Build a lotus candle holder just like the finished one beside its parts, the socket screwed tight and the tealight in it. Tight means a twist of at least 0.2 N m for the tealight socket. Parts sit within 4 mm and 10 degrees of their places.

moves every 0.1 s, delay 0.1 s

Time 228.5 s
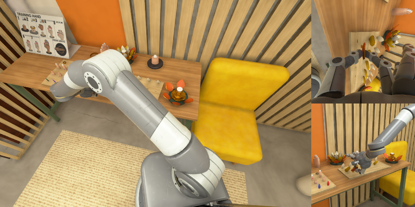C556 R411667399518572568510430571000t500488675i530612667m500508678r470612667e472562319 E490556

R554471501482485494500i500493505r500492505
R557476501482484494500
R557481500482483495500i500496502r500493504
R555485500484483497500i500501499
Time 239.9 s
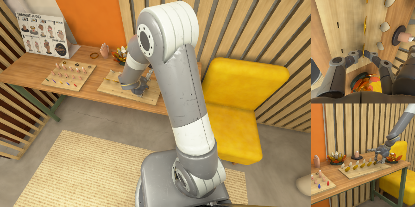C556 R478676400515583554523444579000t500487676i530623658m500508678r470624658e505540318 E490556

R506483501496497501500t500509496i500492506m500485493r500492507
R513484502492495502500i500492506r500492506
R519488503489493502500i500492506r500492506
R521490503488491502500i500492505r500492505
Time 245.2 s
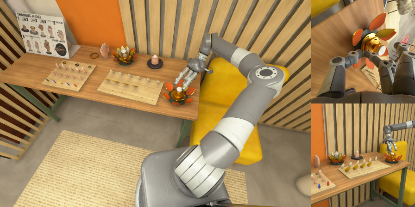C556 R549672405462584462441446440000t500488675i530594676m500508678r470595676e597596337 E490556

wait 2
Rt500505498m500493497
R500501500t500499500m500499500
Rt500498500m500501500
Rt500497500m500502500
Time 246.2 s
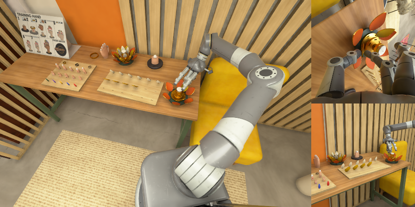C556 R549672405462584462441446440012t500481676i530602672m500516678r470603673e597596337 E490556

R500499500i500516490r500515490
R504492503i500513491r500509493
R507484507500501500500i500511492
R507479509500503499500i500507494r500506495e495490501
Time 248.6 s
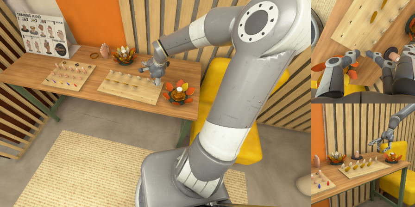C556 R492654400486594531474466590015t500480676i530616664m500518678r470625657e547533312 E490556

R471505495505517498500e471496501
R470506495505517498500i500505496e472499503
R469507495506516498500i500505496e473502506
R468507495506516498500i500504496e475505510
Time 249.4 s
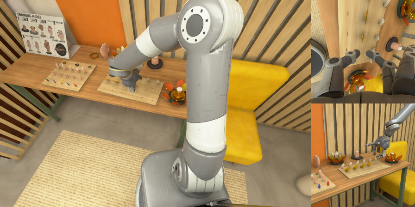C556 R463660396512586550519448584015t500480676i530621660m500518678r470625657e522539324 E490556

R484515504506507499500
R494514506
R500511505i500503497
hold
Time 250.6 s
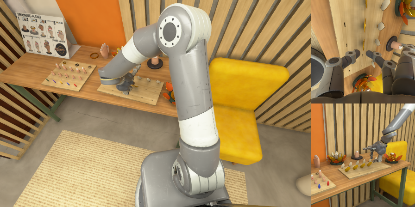C556 R460668400516583554523444580015t500480676i530616664m500518678r470625657e514546330 E490556

R504519512t500502500i500509492m500497500
R504517511t500505500i500509492m500495500
R502515509m500495500
R501510506t500505500m500494500
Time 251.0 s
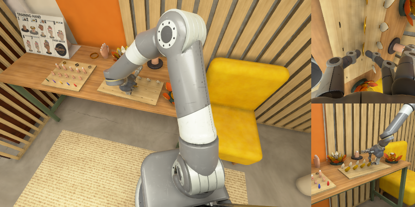C556 R461676405515583554523444580008t500483676i530619662m500514678r470625657e514550335 E490556

Rt500505500m500494500
Rt500505500m500494500
Rt500505500m500495500
Rt500501500m500497499
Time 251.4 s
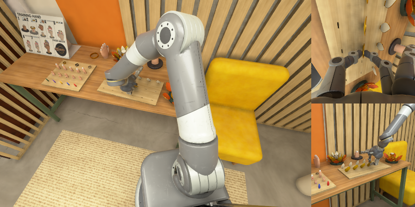C556 R461677406514583554523444580000t500487676i530620661m500510679r470625657e514551336 E490556

Rt500504498i500504497m500492496r500497502
Rt500507496i500499500m500487493r500493506
R502493501t500509496i500495504m500485493r500492506
R505483502499498500500i500492506r500492506
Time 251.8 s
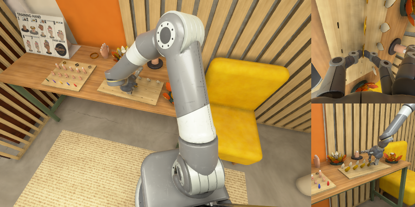C556 R461675406514583554523444580000t500488675i530619662m500508678r470619661e514550335 E490556

R519478503495492499500t500509496i500492506r500492506
R536480504491485498500i500492506r500492505e535476479
R544483504490482498500i500492505r500492505e536476475
R543486501491482498500i500492505r500492505e537481478
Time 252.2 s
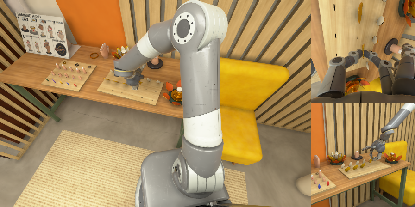C556 R474666407507588547505452588000t500488675i530609669m500508678r470609668e526541327 E490556

R540488499491483499500r500493504
R539489498492483500500i500494503r500493504e536489482
R538490498494484500500i500495503r500493504e529489479
R537490496495484500500e526491480
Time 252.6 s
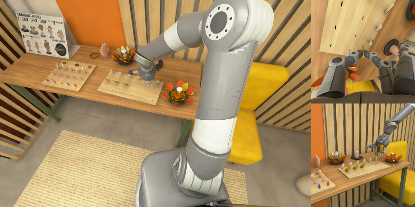C556 R491660406497592538481462591000t500488675i530602673m500508678r470601673e541536319 E490556

R537491495495484500500i500496502r500494503e527493480
R538491495496484501500i500498501e527495481
R537492494496484502500e528496482
R537491494497484502500i500499500r500498501e527497482
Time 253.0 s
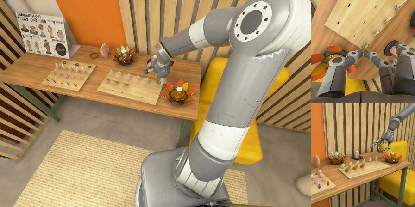C556 R508656404488594531459467585000t500488675i530599675m500508678r470596675e553534311 E490556

R537492493498483502500e525498482
R537492492498483503500e523499483
R537493491499483504500i500497501e522500483
R538494490500482504500e527503483
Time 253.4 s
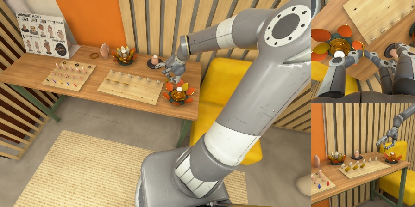C556 R524651400477594525440466572000t500488675i530597676m500508678r470595676e563533304 E490556

R539494490501482504500
R541495488502481505500
R543497486503480507500
R543501484504479508500
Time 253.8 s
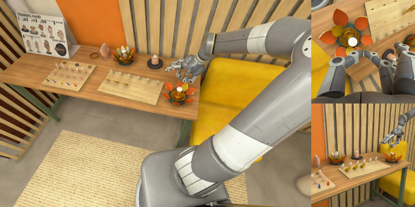C556 R541649395463591520424458550000t500488675i530595676m500508678r470594676e581539296 E490556

R542515481505478508500
R537530479506478509500
R521538486505486507500
R505538494502494503500
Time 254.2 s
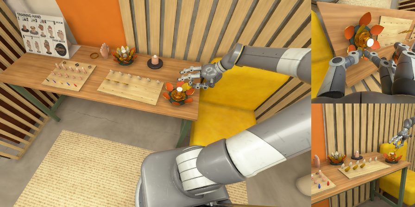C556 R555659387448584515419446523000t500488675i530595676m500508678r470594676e602555291 E490556

R495530499
R494520501
R497510500
hold
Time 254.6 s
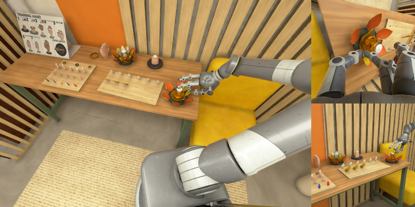C556 R554668387447584514419445521000t500488675i530595676m500508678r470594676e605560294 E490556

R500501500
hold
hold
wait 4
R500503499499501500500
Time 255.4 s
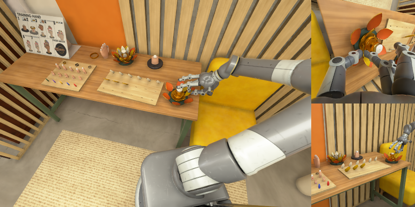C556 R554668387447584514419446522000t500488675i530595676m500508678r470594676e605559294 E490556

R501505499498502500500
R500505500498501501500
R499505501
R499505502
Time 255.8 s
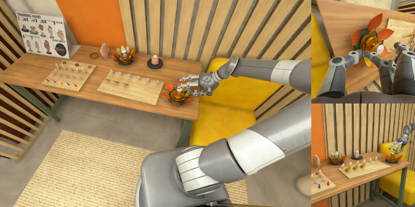C556 R554670387447584513420445524000t500488675i530595676m500508678r470594676e605560296 E490556

R498504503
R499504501
R500504500
R500504499
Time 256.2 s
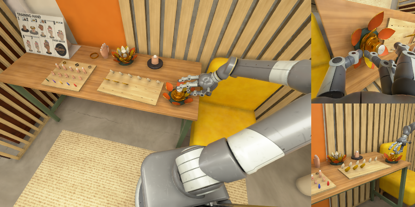C556 R554671387447584513420445524000t500488675i530595676m500508678r470594676e606561297 E490556

R500505500
hold
hold
hold
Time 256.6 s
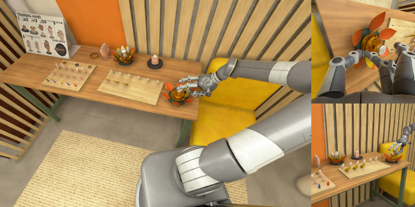C556 R554672388447584513420445524000t500488675i530595676m500508678r470594676e606562297 E490556

R499501500t500507497m500489495
Rt500502499m500496499
R499501500t500499500m500501500
Rt500498500m500502500
R500501500t500497500m500503500
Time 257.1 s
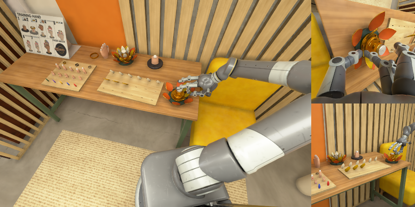C556 R554672387447584513420445524000t500487675i530595676m500509678r470594676e606561297 E490556

R500501500t500496500m500504500
Rt500492500i500514492m500508500r500514493
Rt500495500i500517491r500517491
Ri500517490r500521488
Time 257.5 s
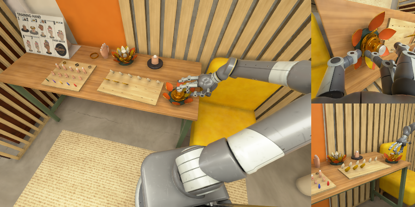C556 R554672387447584513420445524010t500482675i530601673m500515678r470601673e606561297 E490556

R501500500i500515490r500517488
R506492499i500513490r500513490
R510483497i500511492r500506495
R511476497
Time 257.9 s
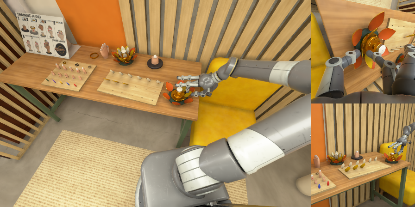C556 R555669387447584513420445524015t500480675i530620661m500518678r470619662e605560294 E490556

R508471499499501499500r500505496
R496463506497506496500i500501499
R480459514495512494500r500502498
R460470518493518492500r500502498
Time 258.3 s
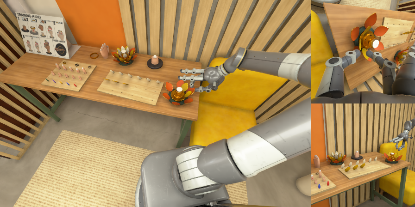C556 R556654388451586514420449531015t500480675i530624657m500518678r470623658e594548292 E490556

R447485519493522491500
R445496516495522492500
R449501512497519493500r500503497
R454503509498518494500
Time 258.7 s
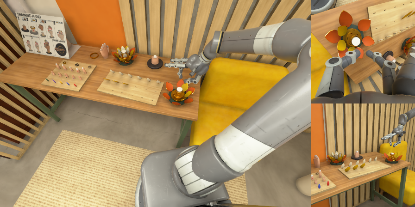C556 R535648396468593518429463560015t500480675i530625657m500518678r470623659e570535300 E490556

R455505508500517496500e462489509
R455506507501516496500e472495509
R457506507501516496500e477498512
R456506506501515497500e478499513
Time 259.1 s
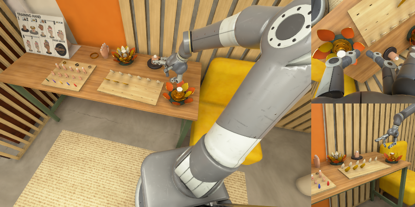C556 R515649399480595524444469577015t500480675i530625657m500518678r470622659e556532305 E490556

R456507505502515498500e478501514
R456507505503515498500e479503515
R457508504503516498500e479504517
R456508503503516498500e479506519
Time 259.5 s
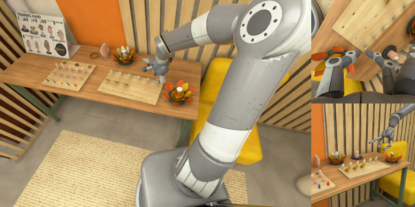C556 R495651402490595530463469588015t500480675i530625657m500518678r470622659e547533313 E490556

R455509503505515499500e479509521
R453509502506516499500e478512523
R451510501506517499500e476516527
R446511501508518500500e472521531
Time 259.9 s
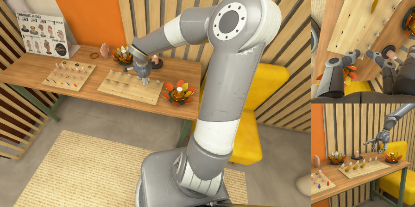C556 R475654403500593537486463592015t500480675i530625657m500518678r470622659e537539325 E490556

R443512500510519501500e466525532
R445512498510518501500e457523524
R449513496510517501500e450519514
R459514496510514501500e455516508
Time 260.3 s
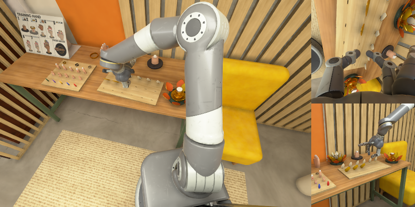C556 R451659403511587548512451587015t500480675i530625657m500518678r470622659e518550336 E490556

R472515498508510501500
R488515502505505501500
R498513506
R502509505
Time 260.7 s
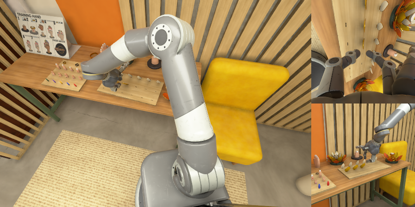C556 R441665403516583554524444579015t500480675i530625657m500518678r470622659e509556338 E490556

hold
hold
hold
R503508504
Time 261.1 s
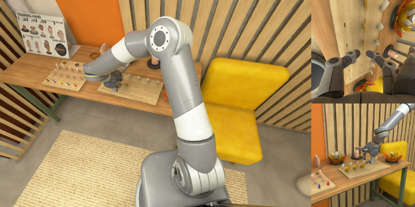C556 R441666404516583554523443579015t500480675i530625657m500518678r470622659e509556339 E490556

R505515509500499501500
R505519512
R504519511t500503501m500495500r500502498
R503517510t500504501
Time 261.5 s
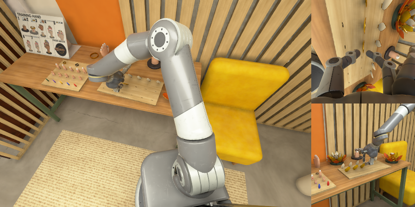C556 R443672408515583554523444579015t500480675i530625657m500518678r470622659e508560342 E490556

R503514509t500504500m500495500
R502508505t500506500m500494500r500503497
R500503501t500506500m500495500
Rm500494500
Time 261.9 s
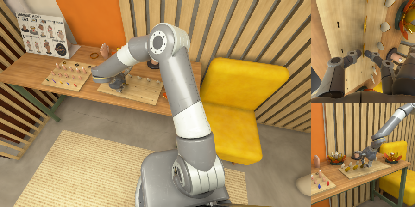C556 R444677411515583554523444579003t500485676i530625657m500512678r470621660e508563344 E490556

Rt500505500
Rt500503498i500498501m500494497r500503497
Rt500506496i500493506m500489494r500499500
R500499500t500509495i500493506m500485492r500495504
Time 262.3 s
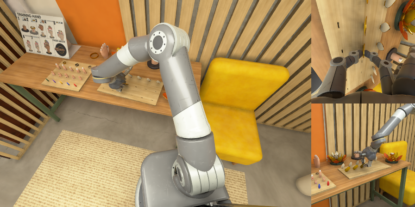C556 R444677411515583554523444579000t500488676i530623658m500509679r470620661e508562344 E490556

R501490499i500492506r500493505
R505480497499501500500i500492506r500495504
R519475491498503498500i500492506r500497502e516480488
R535475485497505497500i500492505r500499500
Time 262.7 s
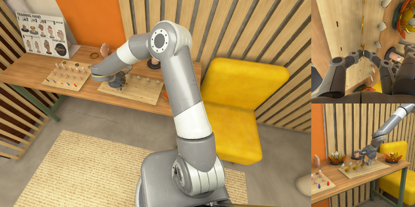C556 R446670409515583554524444580000t500488675i530614665m500508677r470609669e512557341 E490556

R546478480497506497500i500492505r500499501
R552482477497507496500i500492505r500496502
R554487476497509497500i500492505r500494503
R555490476497510498500i500492504m500487494r500496502e526476474
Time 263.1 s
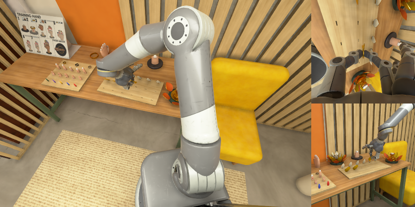C556 R467661400524584549529446579000t500488675i530605672m500508677r470607671e523544330 E490556

R557493476498511498500i500494503r500495503e525477472
R557496475499511499500i500496502r500494503e522478469
R556498475500512500500i500496502r500495503e519479467
R557501475501513501500e516480466
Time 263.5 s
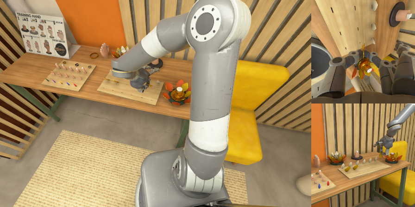C556 R492657389532584543540447574000t500488675i530597675m500508677r470600674e533535317 E490556

R557506476502513501500r500498501e513483468
R553510478502513502500
R542516485502511502500r500499500
R530521492502508501500
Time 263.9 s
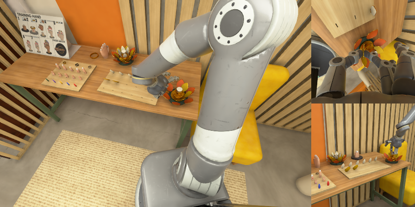C556 R516660380537584539556446563000t500488675i530595676m500508677r470597676e538530307 E490556

R518521499r500499500
R508517503500501500500
R503510502r500498501
hold
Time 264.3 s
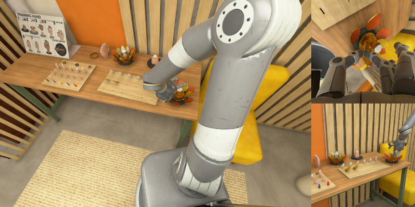C556 R523668379538584538559446559000t500488675i530595676m500508677r470596676e540532312 E490556

hold
hold
hold
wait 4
R498502499499500501500
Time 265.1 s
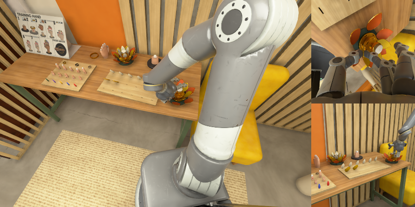C556 R523668379538584538559446560000t500488675i530595676m500508677r470595676e540532312 E490556

R497503499499499503500
R499504500
R502505500
R503506500
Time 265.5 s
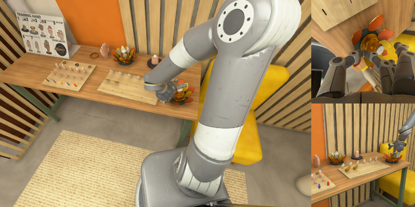C556 R522669379536585538560448561000t500488675i530595676m500508677r470595676e541532312 E490556

R503505500
R501504500
R500505501
R499505501
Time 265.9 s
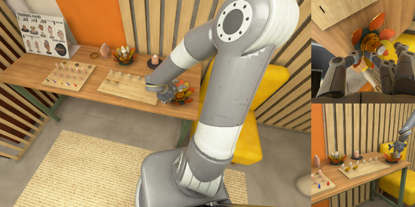C556 R523670379536585538560448561000t500488675i530595676m500508677r470595676e541533314 E490556

R500504500
R500503500
hold
hold
